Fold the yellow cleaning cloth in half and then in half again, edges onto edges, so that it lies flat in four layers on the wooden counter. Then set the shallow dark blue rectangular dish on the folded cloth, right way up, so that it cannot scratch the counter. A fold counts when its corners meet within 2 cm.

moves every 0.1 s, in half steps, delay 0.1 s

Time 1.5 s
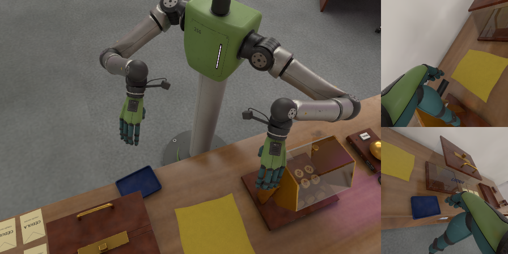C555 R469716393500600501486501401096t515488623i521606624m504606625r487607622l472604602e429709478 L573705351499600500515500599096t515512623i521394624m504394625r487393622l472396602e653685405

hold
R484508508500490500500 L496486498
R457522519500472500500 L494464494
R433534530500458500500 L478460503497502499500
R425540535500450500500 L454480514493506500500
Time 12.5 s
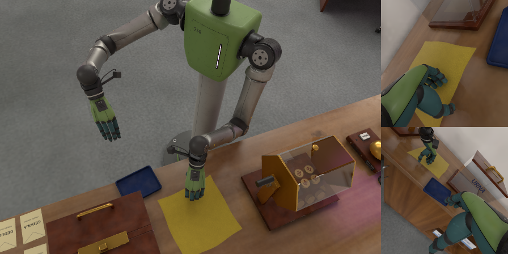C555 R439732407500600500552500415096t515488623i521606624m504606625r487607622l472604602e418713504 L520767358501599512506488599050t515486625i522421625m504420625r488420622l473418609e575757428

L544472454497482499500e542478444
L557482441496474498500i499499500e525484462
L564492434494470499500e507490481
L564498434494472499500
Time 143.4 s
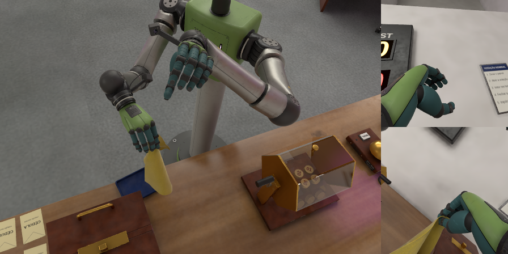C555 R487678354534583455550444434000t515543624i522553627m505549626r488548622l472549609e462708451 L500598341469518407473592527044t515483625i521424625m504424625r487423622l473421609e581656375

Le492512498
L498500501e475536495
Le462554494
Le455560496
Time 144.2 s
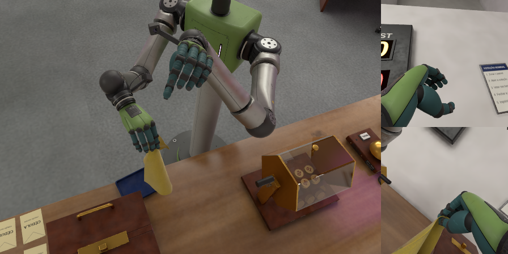C555 R487678354534583455550444434000t515543624i522553627m505549626r488548622l472549609e462708451 L500598341469518407473592527044t515483625i521424625m504424625r487423622l473421609e565675375

Le438554519
Le452540518
hold
hold
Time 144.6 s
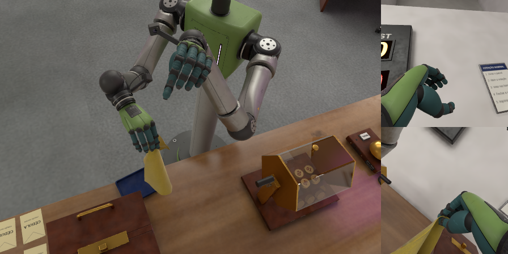C555 R487678354534583455550444434000t515543624i522553627m505549626r488548622l472549609e462708451 L500598341469518407473592527044t515483625i521424625m504424625r487423622l473421609e555683378

hold
hold
Le491506504
Le469520515
L497500499e452532525
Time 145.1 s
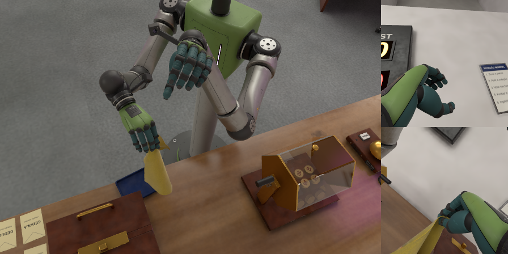C555 R487678354534583455550444434000t515543624i522553627m505549626r488548622l472549609e461708451 L500598341469518407473592527044t515483625i521424625m504424625r487423622l473421609e552685380

L496500501e443534533
L498500501e440534537
Le442530539
Le453522534
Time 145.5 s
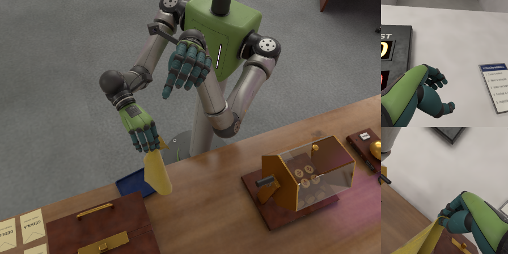C555 R487678354534583455550444434000t515543624i522553627m505549626r488548622l472549609e462708451 L500598341469518407473592527044t515483625i521424625m504424625r487423622l473421609e540692387

hold
hold
hold
R500500500
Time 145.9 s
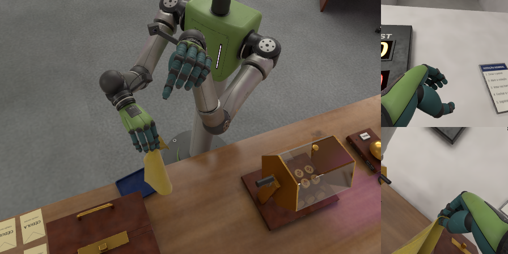C555 R487678354534583455550444434000t515543624i522553627m505549626r488548622l472549609e462708451 L500598341469518407473592527044t515483625i521424625m504424625r487423622l473421609e537693390

hold
Le508498494
Le524492482
Le536486474
Le530488480
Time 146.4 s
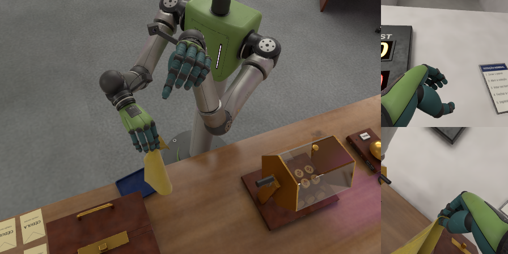C555 R487678354534583455550444434000t515543624i522553627m505549626r488548622l472549609e462708451 L500598341469518407473592527044t515483625i521424625m504424625r487423622l473421609e541691386

hold
L500500500
hold
hold
hold
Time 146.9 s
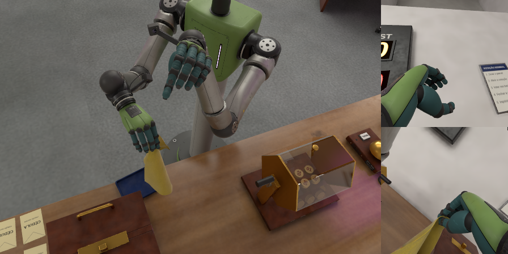C555 R487678354534583455550444434000t515543624i522553627m505549626r488548622l472549609e462708451 L500598341469518407473592527044t515483625i521424625m504424625r487423622l473421609e543691385

R500498500500496500500 L509530506503500505500t500501500i500499501m500498501r500499500l500499500e525518491
R500498500500492500500e487488502 L519562511507502510500e552534480
R500496500500492500500e481486503 L525582512509502513500i500499500m500499500e558552486
R497496499500492500500e482486502 L525594517509502513500e542570501
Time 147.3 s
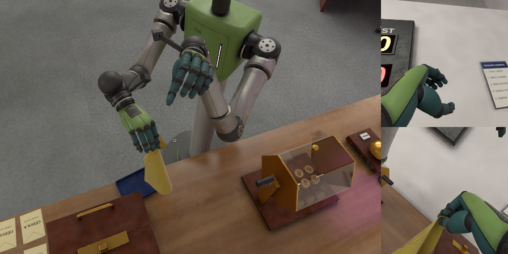C555 R487678354536583457553444436000t515543624i522553627m505549626r488548622l472549609e459706451 L503610343467520408467589531046t515484625i521423626m504422626r487422622l473420609e551698383

R498496501500492500500e487486502 L527598518510502515500e530582516
R497498499500492500500e487486502 L530598516510502515500e527584523
R499496498500492500500e488486501 L527596516510500515500e529582529
R500496500500492500500e488486501 L525596517510500515500e529578533
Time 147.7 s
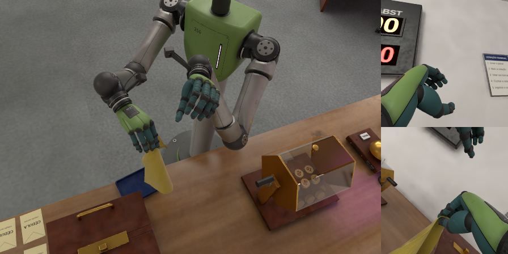C555 R487677354538583459557444440000t515543624i522553626m504549626r488548622l472549609e456703451 L509631347463522410458583537046t515484625i521422625m504423625r487422622l473420609e558716387

R500498500500492500500e488486501 L525598520510502515500e533580538
R497496499500492500500e488486501 L523598521511502517500e534578545
R497496499500492500500e488484501 L518596524512504518500e530574552
R497498499500492500500e491484501 L512596528514508522500e527574559
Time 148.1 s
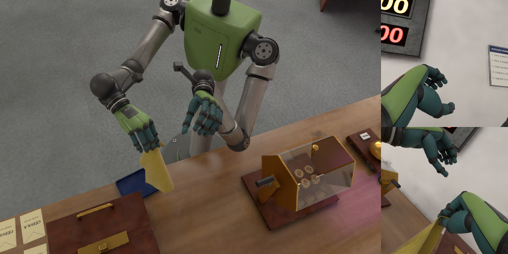C555 R487677354541583462561444443000t515543624i522553626m504549626r488548622l472549609e454700451 L514653352458524412448573544046t515484625i521422625m504423625r487422622l473420609e566734397

R500496500500492500500e493484500 L507592532517510525500e526568564
R500498500500492500500e493484500 L503592534518510527500e525566570
R498498501500492500500e493484500 L500594536516510528500e531562576
R497496499500492500500e493482500 L499592534515510526500e535556578
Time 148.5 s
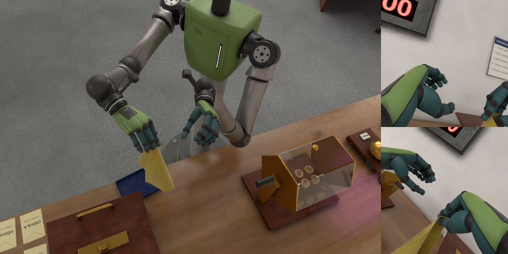C555 R487676355543583464564444447000t515543624i522553626m504549626r488548622l472549609e452696451 L514673360447524419439556556046t515484625i521422625m504423625r487422622l473420609e572748412

R499496498500492500500e493482500 L498592537517512525500e548548569
R500498500500492500500e494482499 L498592537518512527500e556538566
R498498501500492500500e496484498 L496588534516510528500e559530560
R498498501500492500500e496482498 L490586535516510528500e553524558
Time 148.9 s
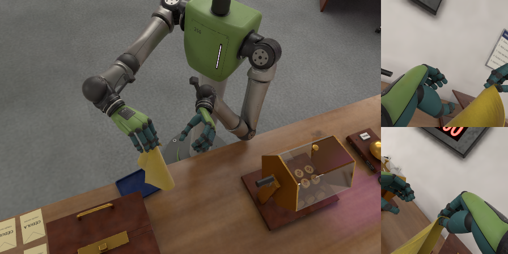C555 R487675355545583467567444451000t515543624i522553626m504549626r488548622l472549609e451692451 L513693368435521427435535567046t515484625i521422625m504423625r487422622l473420609e584757428

R499496498500492500500e496480498 L486574533518510524500e537520557
R499496498500492500500e498480497 L484560527519510521500e520516552
R500498500500492500500e501482497 L479554526519510521500e515510538
R500496500500492500500e501482497 L474552527520510520500e517504522
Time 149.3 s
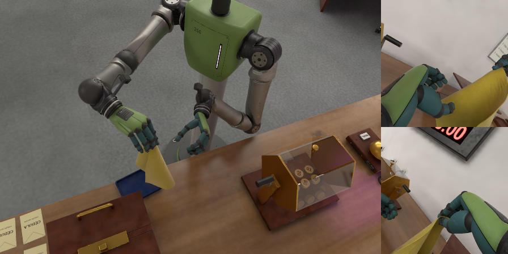C555 R486675355547583470570444455000t515543624i522553626m504549626r488548622l472549609e451688450 L509708375427518435436514576046t515484625i521422625m504423625r487422622l473420609e590761438

R500498500500492500500e501480497 L473552528520510520500e516502513
R499498498500492500500e501480497 L472548526520510520500e510504519
R497498499500494500500e501480497 L473544525519510518500e506506527
R498498501500496500500e501484497 L475536521515508516500e509502513
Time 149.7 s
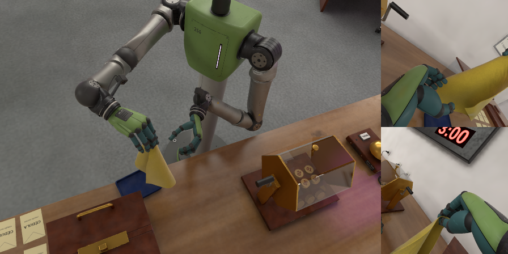C555 R486674355549583472572444459000t515543624i522553626m504549626r488548622l472549609e451683450 L503718381419515443442492581046t515484625i521422625m504423625r487422622l473420609e592762443

R500498500 L486522512508506509500e509500499
R500500500500498500500 Le505498497
R500500500
L500500500500500500500
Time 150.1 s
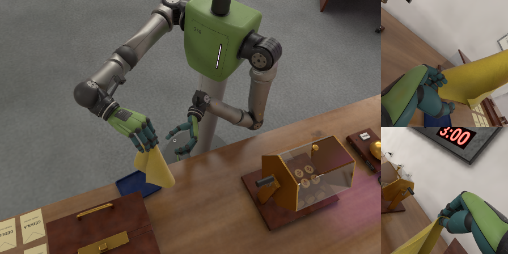C555 R486674355549583473573444461000t515543624i522553626m504549626r488548622l472549609e451682450 L501721383417514446444486582046t515484625i521422625m504423625r487422622l473420609e594762443

L500500500
hold
hold
hold
hold
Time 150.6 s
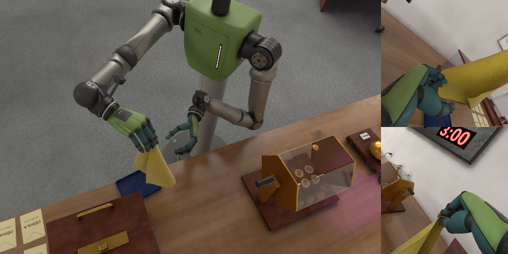C555 R486674355549583473573444461000t515543624i522553626m504549626r488548622l472549609e451682449 L501721383417514446444486582046t515484625i521422625m504423625r487422622l473420609e594762443

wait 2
L487488502500504500500
L474476500500508500500e473498477
L469472501500510500500e474492457
L469472501500510500500e478486445
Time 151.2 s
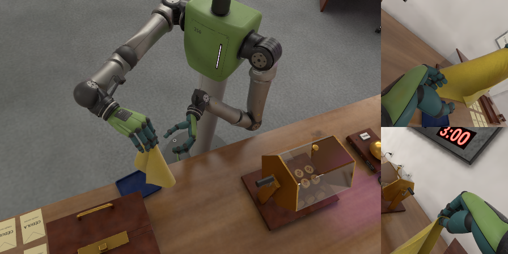C555 R486674355549583473573444461000t515543624i522553626m504549626r488548622l472549609e451682449 L497718383415514449447486584046t515484625i521422625m504423625r487422622l473420609e590761438

L468476499500508500500e475488454
L468480495500508500500
L470488491
L472498487
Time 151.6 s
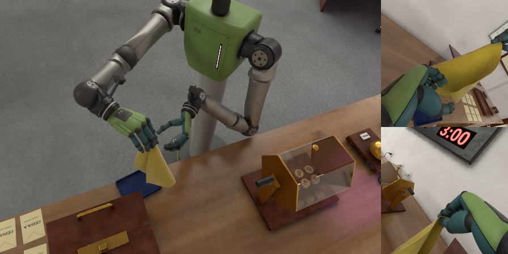C555 R486674355549583473573444461000t515543624i522553626m504549626r488548622l472549609e451682449 L490713382412514454453486587046t515484625i521422625m504423625r487422622l473420609e584759431

L472502487e484490472
L476504485e491482458
L476506482e488486467
L477504487e486492486
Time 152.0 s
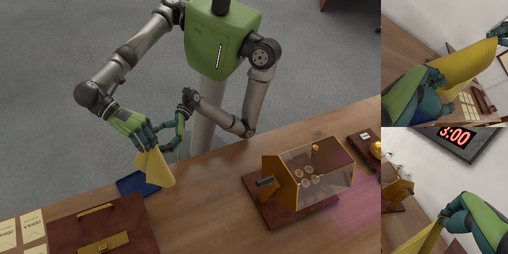C555 R486674355549583473573444461000t515543624i522553626m504549626r488548622l472549609e451682449 L484713379412514454453486587046t515484625i521422625m504423625r487422622l473420609e581756425

L486502493
hold
L500500500
hold
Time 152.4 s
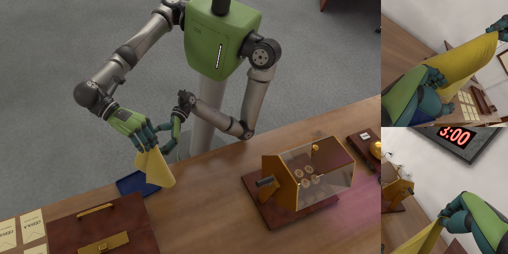C555 R486674355549583473573444461000t515543624i522553626m504549626r488547622l472549609e451682449 L482714378412514455453486587046t515484625i521422625m504423625r487422622l473420609e579756425

hold
L500498500t500497500i500503500m500503500r500503500l500503500
L500496500t500494500i500505500m500505500r500505500l500505500
L499494498i500505500m500505500r500506500l500505500
L499494498t500495500i500505500m500505500r500506500l500505500
Lt500495500i500505500m500505500r500506500l500505500
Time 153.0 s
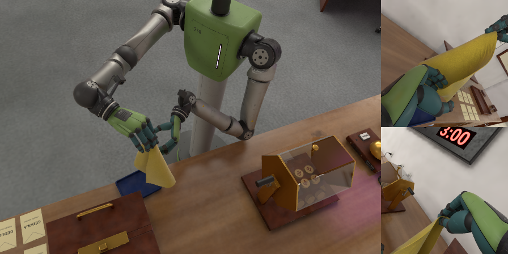C555 R486674355549583473573444461000t515543624i522553626m504549626r488548622l472549609e451682449 L482713378412514455453486587036t515479625i521427625m504428625r487428622l473425609e578756424

Lt500495500i500505500m500505500r500506500l500505500
Lt500495500i500505500m500505500r500506500l500505500
Lt500495500i500505500m500505500r500506500l500505500
Lt500495500i500505500m500505500r500506500l500505500
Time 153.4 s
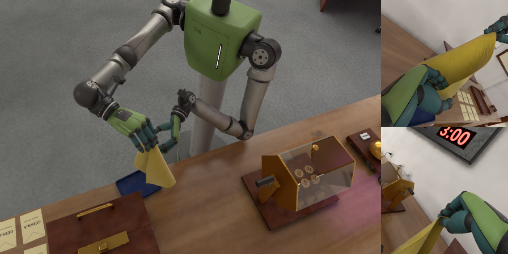C555 R486674355549583473573444461000t515543624i522553626m504549626r488548622l472549609e451682449 L482713378412514455453486587024t515473625i521434625m504434625r487435622l473432609e578756424

Lt500495500i500505500m500505500r500506500l500505500
Lt500495500i500505500m500505500r500506500l500505500
Lt500495500i500505500m500505500r500506500l500505500
Lt500494500i500505500m500505500r500506500l500505500
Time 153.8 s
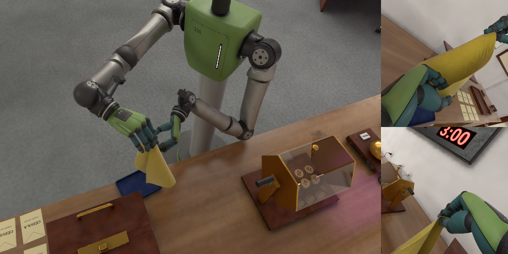C555 R486674355549583473573444461000t515543624i522553626m504549626r488548622l472549609e451682449 L482713378412514455453486587011t515467625i521440625m504441625r487443622l473438609e578756424

Lt500494500i500505500m500505500r500505500l500505500
Lt500494500i500506500m500505500l500505500
Lt500494500i500506500m500505500r500504499l500505500
Lt500493499i500506499m500506499r500505499l500505500
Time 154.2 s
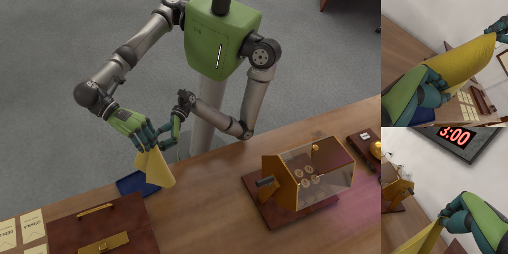C555 R486674355549583473573444461000t515543624i522553626m504549626r488548622l472549609e451682449 L482713378412514455453486587000t515461625i521446626m504447626r487449622l473444609e578756424

Li500507498m500506500l500505500
Lt501487496i499509497m500503498l500504500
Lt503470487i498518493m501508495
Lt506456475i497526487m502512492
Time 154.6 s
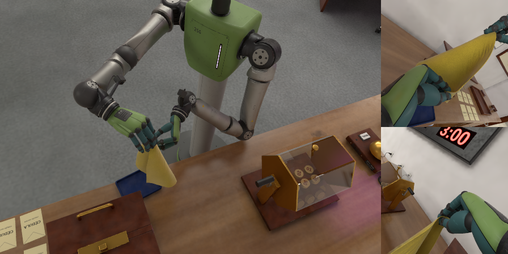C555 R486674355549583473573444461000t515543624i522553626m504549626r488548622l472549609e451682449 L482713378412514455453486587000t515460626i521447626m503449626r487453621l472450609e579756424

Lt507453472i497528486m502514493
Lm503513493
hold
hold
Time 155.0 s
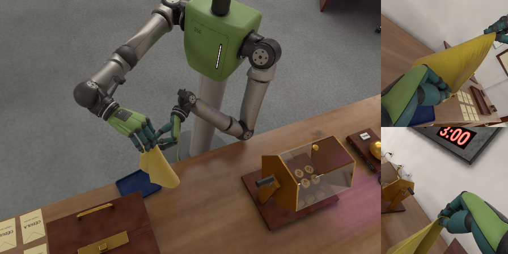C555 R486674355549583473573444461000t515543624i522553626m504549626r488548622l472549609e451682449 L482713378412514455453486587000t513456624i522449626m501449626r487454621l473451609e578756424

hold
hold
hold
hold
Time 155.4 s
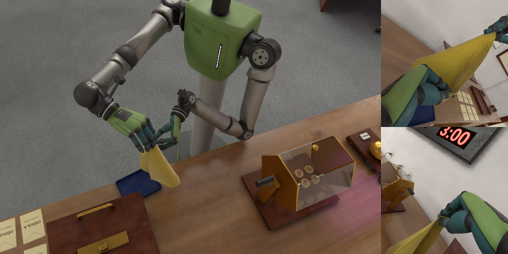C555 R486674355549583473573444461000t515543624i522553626m504549626r488548622l472549609e451682449 L482713378412514455453486587000t513456624i522449626m501449626r487454621l473451609e578756424

hold
hold
hold
hold
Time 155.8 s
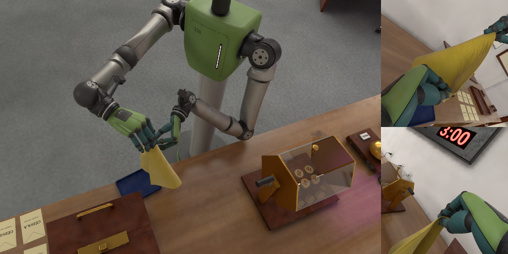C555 R486674355549583473573444461000t515543624i522553626m504549626r488548622l472549609e451682450 L482713378412514455453486587000t513456624i522449626m501449626r487454621l473451609e579756424

hold
hold
hold
hold
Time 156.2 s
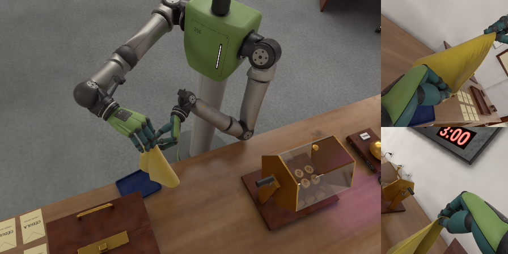C555 R486674355549583473573444461000t515543624i522553626m504549626r488548622l472549609e451682450 L482713378412514455453486587000t513456624i522449626m501449626r487454621l473451609e579756424

hold
hold
hold
hold
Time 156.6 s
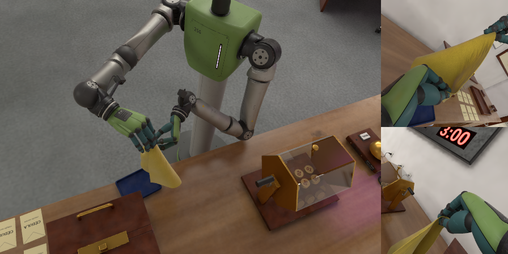C555 R486674355549583473573444461000t515543624i522553626m504549626r488548622l472549609e451682449 L482713378412514455453486587000t513456624i522449626m501449626r487454621l473451609e579756424

hold
hold
hold
hold
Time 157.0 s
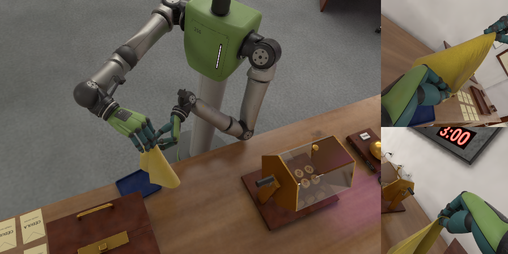C555 R486674355549583473573444461000t515543624i522553626m504549626r488548622l472549609e451682449 L482713378412514455453486587000t513456624i522449626m501449626r487454621l473451609e579756424

hold
hold
hold
hold
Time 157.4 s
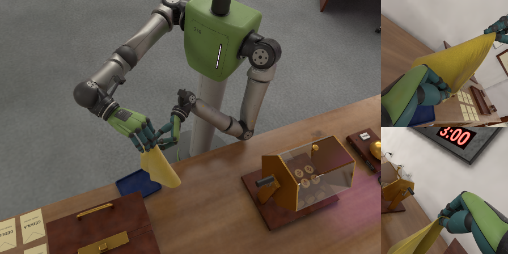C555 R486674355549583473573444461000t515543624i522553626m504549626r488547622l472549609e451682449 L482713378412514455453486587000t513456624i522449626m501449626r487454621l473451609e579756424

hold
hold
hold
hold
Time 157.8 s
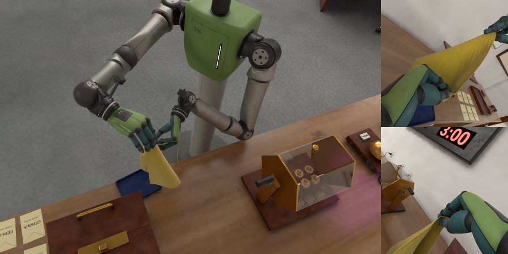C555 R486674355549583473573444461000t515543624i522553626m504549626r488548622l472549609e451682449 L482713378412514455453486587000t513456624i522449626m501449626r487454621l473451609e579756424

hold
hold
hold
hold
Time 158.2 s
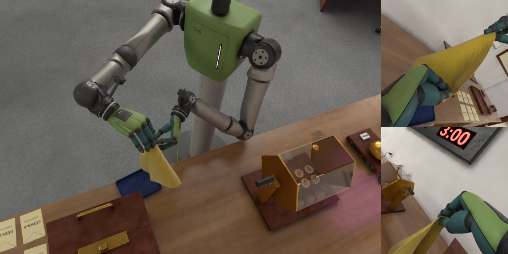C555 R486674355549583473573444461000t515543624i522553626m504549626r488548622l472549609e451682449 L482713378412514455453486587000t513456624i522449626m501449626r487454621l473451609e579756424

hold
hold
hold
hold
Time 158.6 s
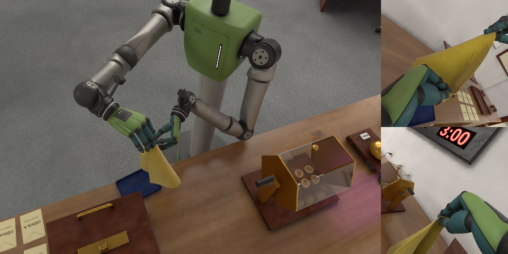C555 R486674355549583473573444461000t515543624i522553626m504549626r488548622l472549609e451682449 L482713378412514455453486587000t513456624i522450626m501449626r487454621l473451609e579756424

hold
hold
hold
hold
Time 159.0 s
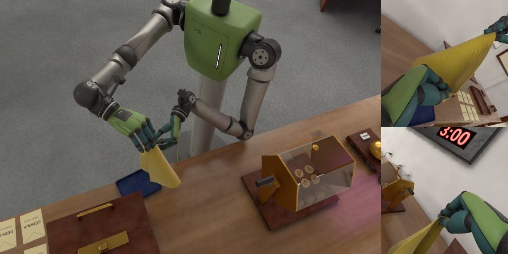C555 R486674355549583473573444461000t515543624i522553626m504549626r488548622l472549609e451682449 L482713378412514455453486587000t513456624i522450626m501449626r487454621l473451609e579756424

R500508500500504500500 L521492503493492490500
R500518500497506499500e483524511 L541484504485484481500
R500526500496506498500e479528516 L550482503483482478500
R500526500498506497500e479530516 L552480502482482476500
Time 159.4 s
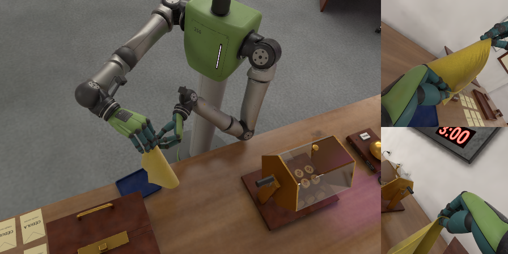C555 R486676355549582471571443459000t515543624i522553626m504549626r488548622l472549609e448686452 L488711378417518447446497584000t513456624i522450626m501449626r487454621l473451609e580755423

R501526502498506497500 L553480504482480476500
R501526502496506498500 L553482504480480477500
R501528502496508498500 L550484503480480477500e521494484
R501530502495508496500 L552486502482480476500e522492483
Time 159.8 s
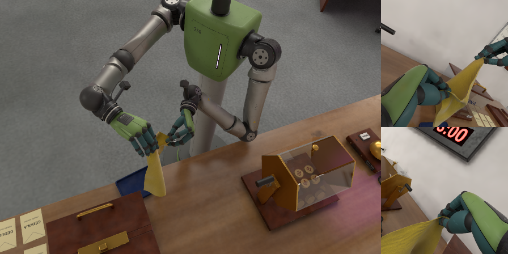C555 R486682355549580466568441457000t515543624i522553626m504549626r488548622l472549609e446694455 L500707378430523433436519574000t513456624i521450626m501449626r487454621l473451609e584754420

R501530502495508496500 L552488502486480476500e517498496
R501530502495508496500 L552490499488478474500e509510518
R502532503495508496500 L552490499491478472500e504514528
R502534503495510496500 L550492500496478472500e501518538
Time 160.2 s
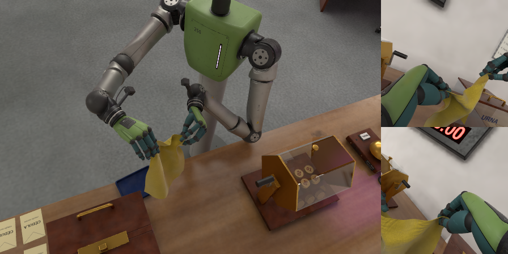C555 R487689355549578460564437455000t515543624i522553626m504549626r488548622l472549609e444702459 L512705378446528420431539561000t513455624i521450626m501449626r487454621l473451609e587755423

R502536503493510497500 L551494497496478472500e499520549
R502536503492510496500 L551496497496478472500e507514536
R502536503494510494500 L553496496496478472500e512508521
R502536503495510496500 L552498495496478472500t509458474e513510527
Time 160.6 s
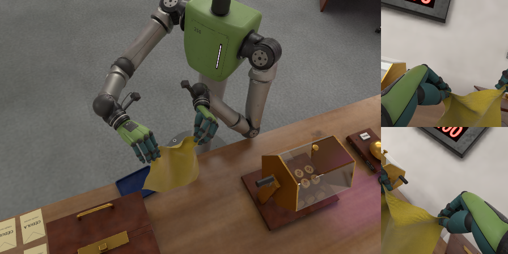C555 R487697355548574453558433454000t515543624i522553626m504549626r488548622l472549609e443712464 L524704377467535412433556548000t512455624i522450626m501449626r487454621l473451609e588758430

R503534505493508497500 L547498495497480473500e515508523
R502528503493506497500 L539498498498484479500e516502506
R500518500 L523500499498490489500
R497506499500502500500 L509500499498496497500
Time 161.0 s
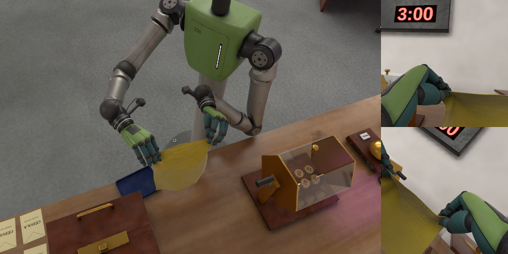C555 R489703356547571447554430453000t515543624i523553627m504549626r488547622l472549609e444718467 L534703376485538409438568538000t512454624i522450626m501449626r487454621l473451609e591759433

hold
hold
hold
hold
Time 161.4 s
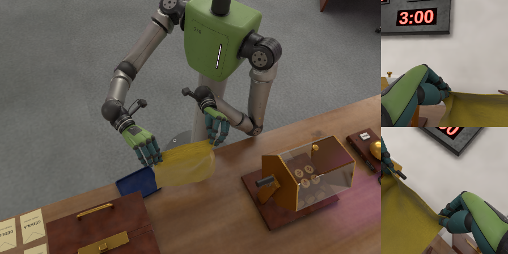C555 R489703356547571447553430453000t515543624i523554627m504549626r488548622l472549609e444718467 L535703376487537408438569537000t512454624i522450626m501449626r487454621l473451609e591759433

hold
hold
hold
hold
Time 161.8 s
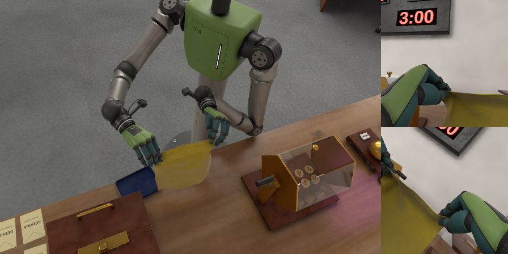C555 R489703356547571447553430453000t515543624i523554627m504549626r488548622l472549609e444719467 L535703376487537408438569537000t512454624i522450626m501449626r487454621l473451609e591759433

hold
hold
hold
hold
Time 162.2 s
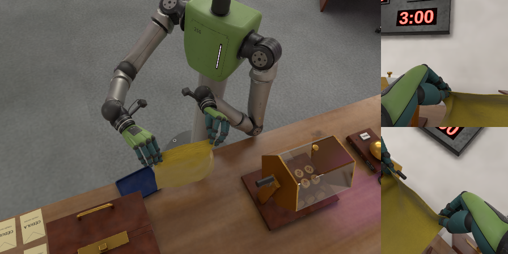C555 R489703356547571447553430453000t515543624i523554627m504549626r488548622l472549609e444719467 L535703376487537408438569537000t512454624i522450626m501449626r487454621l473451609e591759433

hold
hold
hold
hold
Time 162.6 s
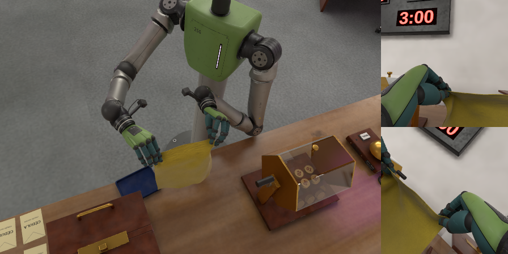C555 R489703356547571447553430453000t515543624i523554627m504549626r488548622l472549609e444719467 L535703376487537408438569537000t512454624i522450626m501449626r487454621l473451609e591759433

hold
hold
hold
hold
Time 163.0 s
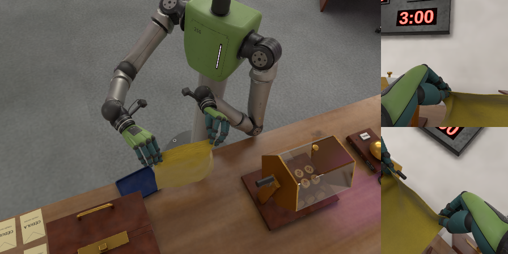C555 R489703356547571447553430453000t515543624i523554627m504549626r488548622l472549609e444719467 L535703376487537408438569537000t512454624i522450626m501449626r487454621l473451609e591759433

hold
hold
hold
hold
